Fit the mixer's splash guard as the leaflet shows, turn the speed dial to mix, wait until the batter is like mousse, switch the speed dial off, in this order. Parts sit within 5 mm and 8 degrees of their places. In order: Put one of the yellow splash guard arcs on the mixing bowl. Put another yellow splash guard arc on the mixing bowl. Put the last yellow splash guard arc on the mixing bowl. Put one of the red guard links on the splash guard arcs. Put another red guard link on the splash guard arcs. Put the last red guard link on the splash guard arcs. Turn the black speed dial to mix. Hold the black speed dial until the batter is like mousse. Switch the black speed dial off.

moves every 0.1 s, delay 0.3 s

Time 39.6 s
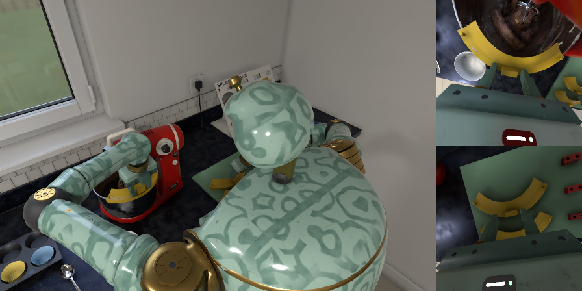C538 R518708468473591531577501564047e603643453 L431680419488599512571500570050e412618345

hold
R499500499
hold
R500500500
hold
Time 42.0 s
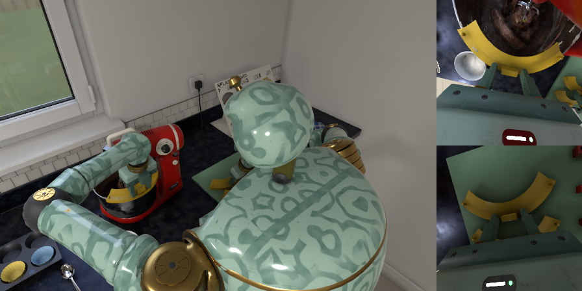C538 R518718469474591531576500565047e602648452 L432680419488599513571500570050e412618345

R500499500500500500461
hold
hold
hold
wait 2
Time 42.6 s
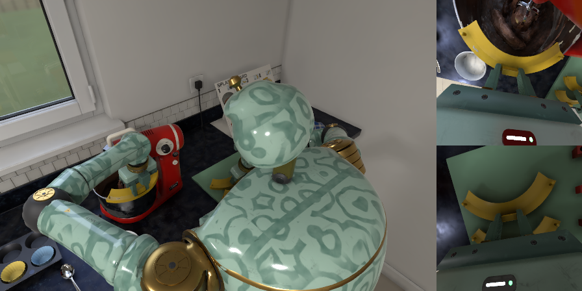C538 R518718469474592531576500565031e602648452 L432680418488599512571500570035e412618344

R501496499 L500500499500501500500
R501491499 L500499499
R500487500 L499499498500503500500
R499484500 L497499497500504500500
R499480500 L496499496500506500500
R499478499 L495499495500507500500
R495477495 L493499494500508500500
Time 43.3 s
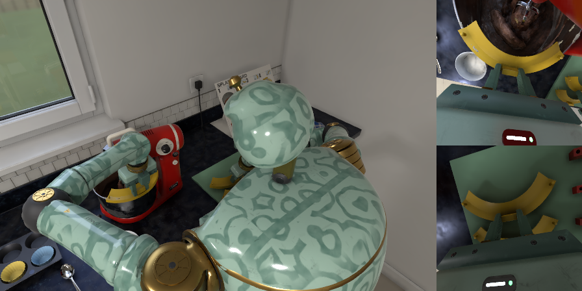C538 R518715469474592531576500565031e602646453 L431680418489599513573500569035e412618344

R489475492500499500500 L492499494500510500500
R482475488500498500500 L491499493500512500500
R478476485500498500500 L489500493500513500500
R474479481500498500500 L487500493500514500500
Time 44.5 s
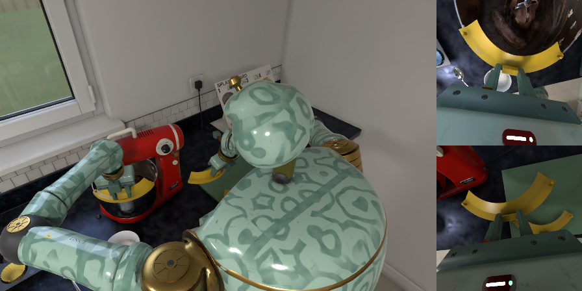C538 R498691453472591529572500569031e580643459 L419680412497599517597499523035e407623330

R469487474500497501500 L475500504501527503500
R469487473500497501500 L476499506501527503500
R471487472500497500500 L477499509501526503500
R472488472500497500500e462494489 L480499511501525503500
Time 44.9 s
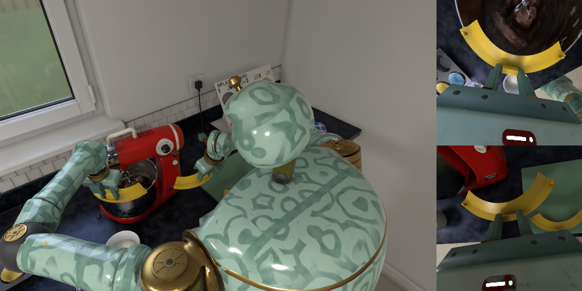C538 R484685441471592527569500573031e564641459 L408680412500598518599503484035e406626328

R472489472 L482499512501523502500
R472489472500497501500 L484499512502521502500
R472489472500497501500 L486498512502519502500
R472489472500497500500 L488499512501518502500
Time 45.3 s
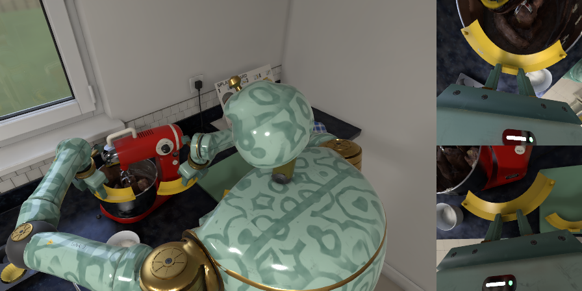C538 R473681431470592527566500575031e547638455 L400680415503598518588506452035e408628332

R473489473500497500500 L489498513501516502500
R475491480500496501500e475498482 L491499512501514501500
R476494487500496501500 L493498511501512501500
R478496492500497501500 L495499509500511501500
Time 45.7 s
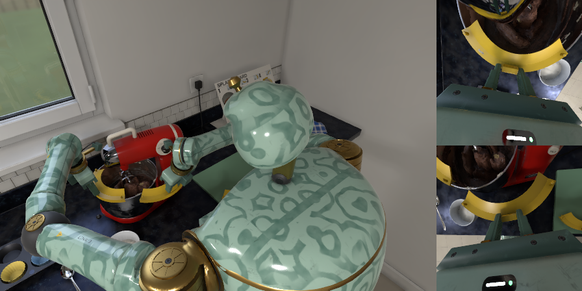C538 R459676418469592525563500578031e532634448 L393680420507598518567509426035e411629340

R481498495500497501500 L496499508500509501500
R484500499500497500500 L497499506500507500500
R487501502500497500500 L498499505500505500500
R492500502 L499500504500504501500
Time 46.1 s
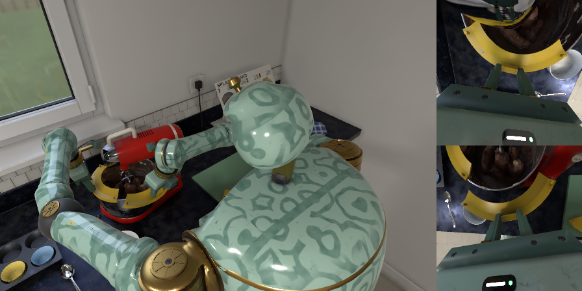C538 R449673411468592524559500581031e523634441 L390679424510598517552510415035e415628348

hold
hold
L500499500
hold
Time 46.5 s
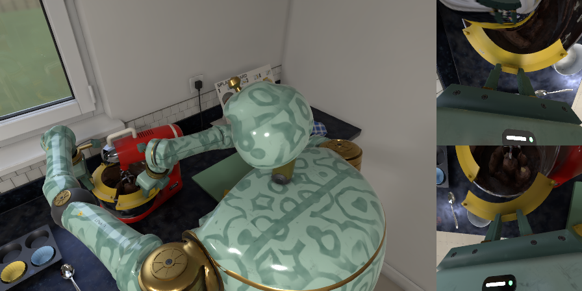C538 R443674411467592522556500583031e521634438 L389679427512598516544509411035e419627354

hold
R498500506 L501500500500500500509
R495500511500501500500
R492501516
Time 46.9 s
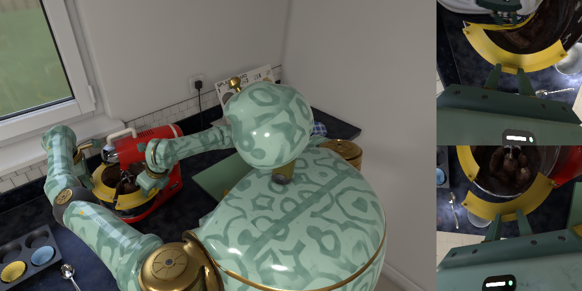C538 R443674411467592522556500583031e521635438 L389679427511598516544510411035e419627355

R490502518 L500499499
R491502516 L500499499
R494501513501501501500
R497502509
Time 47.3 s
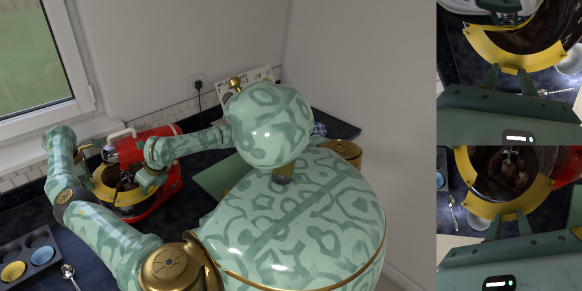C538 R441674416467592522557500582031e521635438 L389680427511598516544510410044e419627355

R498503506
R499502503
hold
hold
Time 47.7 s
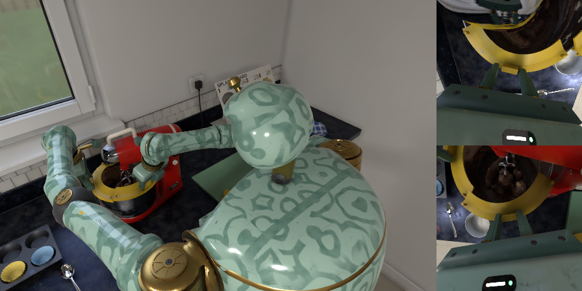C538 R438675421467592523557500582031e521636438 L389680427511598516544510411044e419627355

hold
R500500499
R500501499
R499501500
R498500501
R498501502
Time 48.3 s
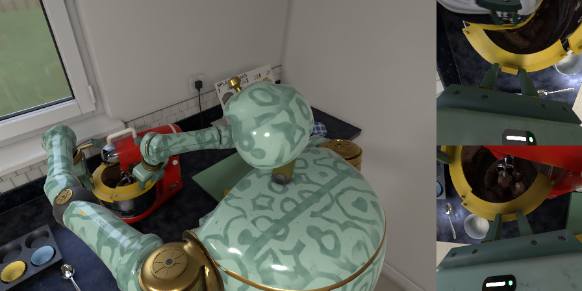C538 R438676422467591523558500582031e521636438 L389679427511598516544510410044e419627355

R498502501
R499503500
R500503500
R501504500
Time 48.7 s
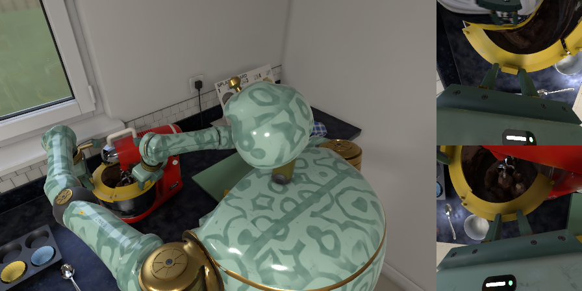C538 R437677423467592523557500582031e520636438 L389679427511598516544510410044e419627355

R501504500
R501503499
R500501499
R500500499
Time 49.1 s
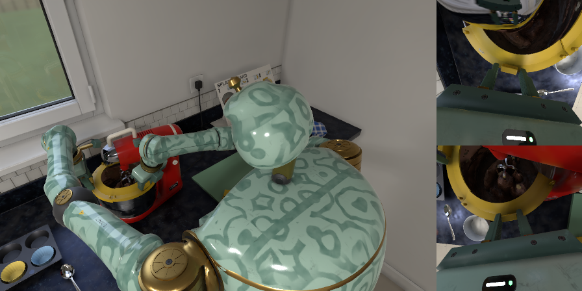C538 R436678423467592523558500582031e520637437 L389679427511598516544510410044e419627355

hold
hold
R501500500500500499515 L501500500500500500506
R501500500500500499513
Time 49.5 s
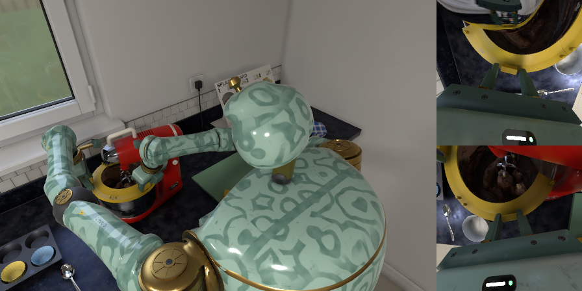C538 R436679423467591523558500582031e521638437 L389679427511598516544510410044e419627355

hold
R500499499 L500499499
hold
hold
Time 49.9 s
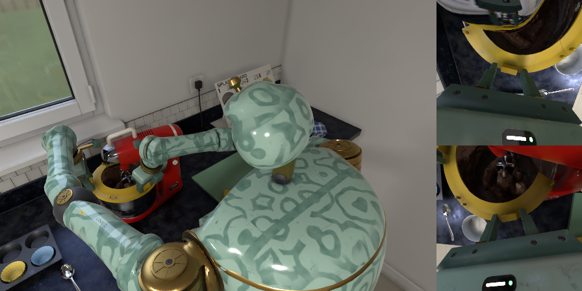C538 R436680423468592523558499582044e520638437 L389680427511598516544510410050e419627355

hold
R503492497500499501503 L501492500
R508485494 L501486500
R519481491500500500500 L501482500
R531483490499501499500 L501484499501499500500
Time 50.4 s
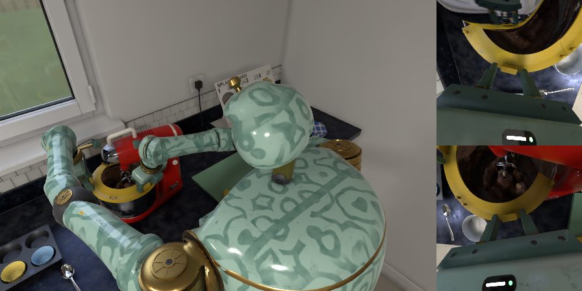C538 R436679423468592523557499582044e520638437 L389679427511598516544510411050e419627355

R546493499499502499500 L503488494501493500500
R559506510498504498500e541504530 L507495487500486499500e481501471
R564516519498505497500 L512498481499478499500
R563521523497506496500 L517499478499473499500
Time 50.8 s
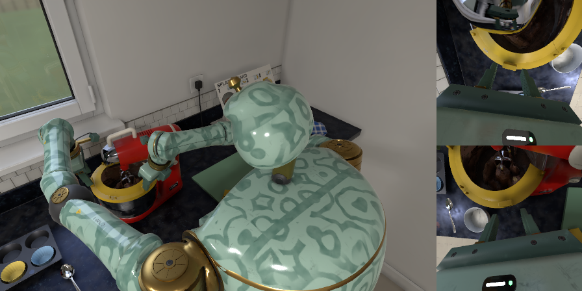C538 R446672419467592523557500582047e524634441 L389673427511598517545510411050e418624354

R562523526497506496500 L521500478499470498500
R561522527497506496500e560512517 L524502480498470497500
R562522527498506496500 L526501484498470497500
R562521528498506496500 L527500487498470497500
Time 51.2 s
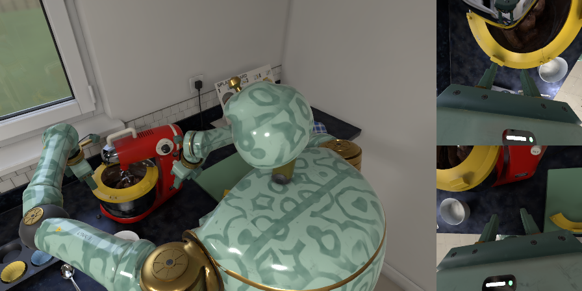C538 R471679427471593522563501578047e543637454 L394672419505598519571510431050e410625340

R563520527497506496500 L528500489499470496500
R564519526497506496500 L529500491499470496500
R563520524498506497500 L529501495499470496500
R560523522498505497500 L529501498500471496500
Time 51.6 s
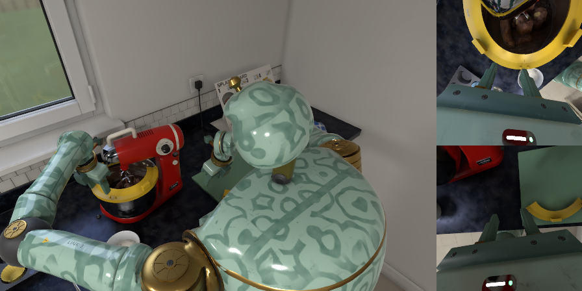C538 R496688439477595521569501572047e570641459 L404672413500598518594506467050e407623330

R552527517498505497500 L530500502500471497500
R541529512498504498500 L530499504500470498500
R525528508 L528500508500470499500
R513524504500501499500 L527501511500470499500
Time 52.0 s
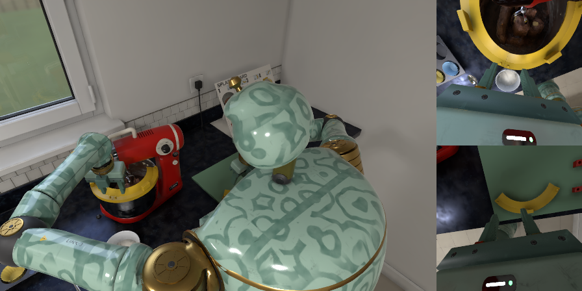C538 R522697449482596519575501566047e598641456 L415673411497598518600501510050e406620328

R505515501 L526501515500470499500
R501505500 L523499518500471499500
L519498517500474500500
L515497515500478500500
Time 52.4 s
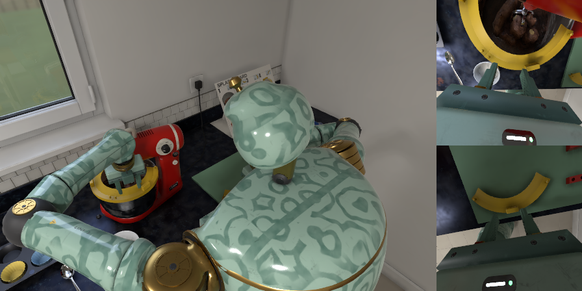C538 R531708451484597519577500564047e610641451 L426673415491598516586500551050e408616336

L511498511500484500500
L507501507500489500500
L503507503
L502514500
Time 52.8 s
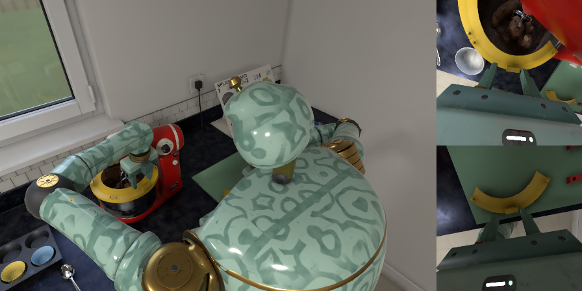C538 R531708452484597519577500564047e610641451 L434672422487598511562500578050e414611348

L500516499
L500513499
L500508499
L501505499
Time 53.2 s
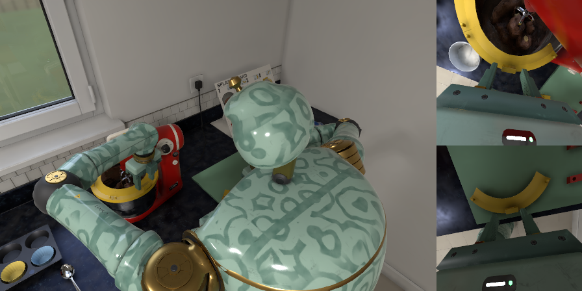C538 R531708451484597519577500564047e610641451 L435676423486598510557500582050e416612351

hold
hold
hold
R501509503
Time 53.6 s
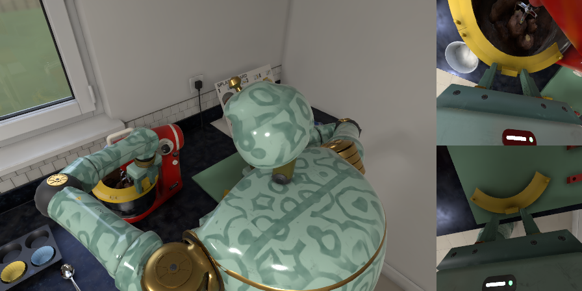C538 R531708452484597519577500564047e610641451 L435680423486598510557500582050e416614351

R502519506 L500499499500499500500
R502521505
R501518503
R500513501
R501508500
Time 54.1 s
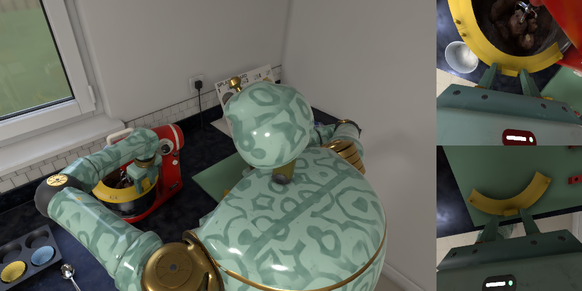C538 R532712453485597519577500564047e610642451 L435680422486598510557500582050e416614351

R501504500
hold
R500500499
R500499499
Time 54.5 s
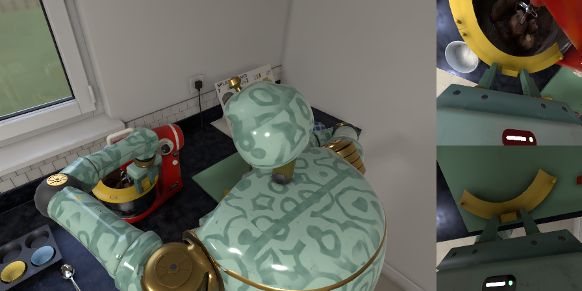C538 R532718454484597519577500564047e609645450 L435680422486598510556500583050e416614351

R500499499499500500460 L500500500500500500485
R500499500499500500460
R500500500500500500461
hold
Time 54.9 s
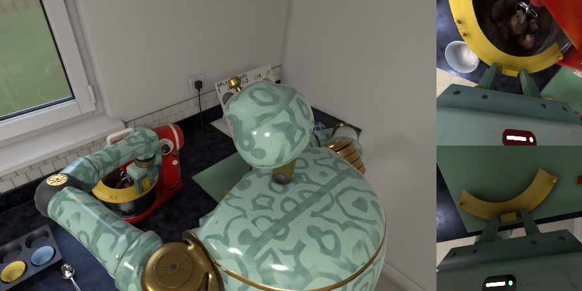C538 R532719454484597518577500564047e609645450 L435680422486598510556500583049e416614351

hold
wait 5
R500495500 L500499499500501500500
R500490501 L500499498500502500500
R500485501 L499499497501503500500
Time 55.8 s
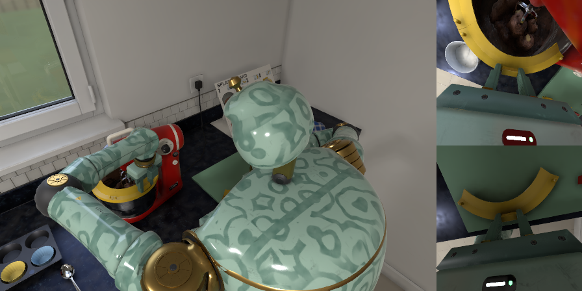C538 R532718454484597518577500564031e609645450 L435680422486598510556500583035e416614351

R499483500 L498500496501504500500
R499480499 L496500494500506500500
R497477501 L495500493499508500500
R489475505500499500500 L493500492500510500500
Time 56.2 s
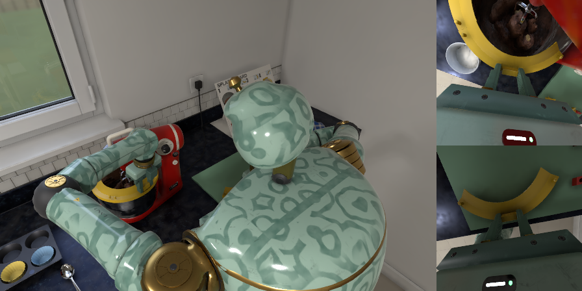C538 R532714454484597518577500564031e610643450 L435680422486598511559499581035e416614350

R479476509500498500500 L493500492500511500500
R471479512500498500500 L491499491500513500500
R468481512500498500500 L490499491500514500500
R465483511500498500500 L488499490500516500500
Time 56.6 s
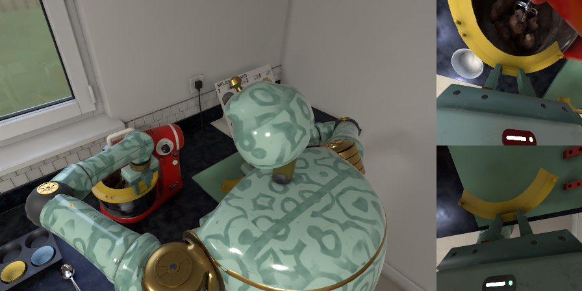C538 R529705455484597518576500565031e609640452 L432680419487598513569499573035e413615346

R463485509501497500500 L486499490500517500500
R463487497501497500500 L483499490500519500500
R465488484500497501500 L480500489500521500500
R468488475500497501500 L479501489500523500500
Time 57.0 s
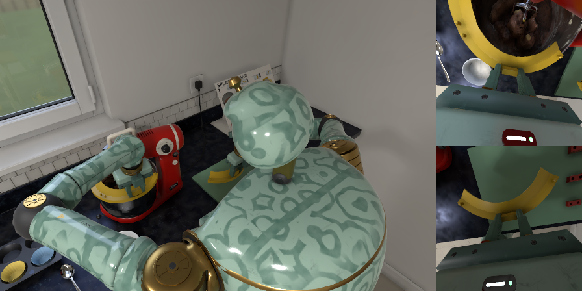C538 R515697460484597517574500567031e597641456 L428680416490598515583499556035e410617340

R469488472500497500500 L478501491500524500500
R469488471500497500500 L476501494499526501500
R469488472 L473500497499527503500
R469487471500498500500 L471500501500529503500
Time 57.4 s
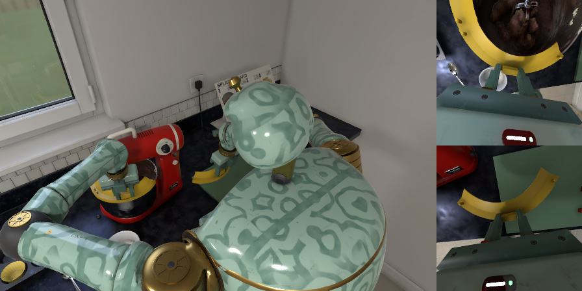C538 R501692453483597517571500570031e582642459 L420680412496598517596499528035e407621332

R468485470500497500500 L471499503501530503500
R467486470500497501500 L472498506501530504500
R467488472500497501500 L474497508501529504500
R468488472500497500500 L477497511501527503500
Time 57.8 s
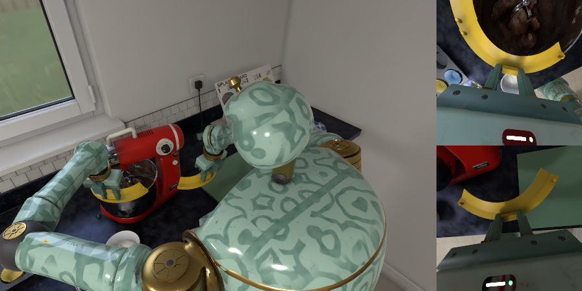C538 R487687441483597516569500573031e566640459 L409680412500598518599502487035e406624328

R468487471500497500500 L478497513502525503500
R467486470499497501500 L481499514502523502500
R468485471499497501500e464493482 L484499515502522502500
R469485472500497501500 L487498515502520502500
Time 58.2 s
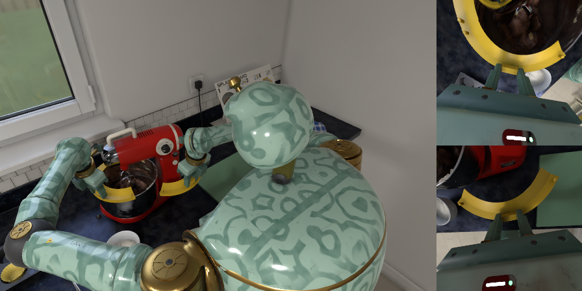C538 R473682430482597516565500576031e548636456 L399679415504598518586506449035e407626331

R469486474 L489497513501517502500
R471489479500497501500 L492499511501515502500
R473492484500496501500 L494499511501514501500
R476496490500497501500 L495500510500512501500
